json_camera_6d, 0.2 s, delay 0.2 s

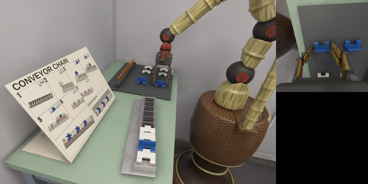R 142 -65 1014, -6 86 51, -97 -17 17, 76. Camera 485, 6 -86 -51
{"arm": {"position": [0.142, -0.065, 1.014], "rotation": [-0.229, 0.481, -0.846, -0.971, -0.167, 0.168], "gripper": 0.076}}

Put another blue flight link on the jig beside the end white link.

{"arm": {"position": [0.143, -0.061, 1.016], "rotation": [-0.228, 0.482, -0.846, -0.972, -0.170, 0.165], "gripper": 0.044}}
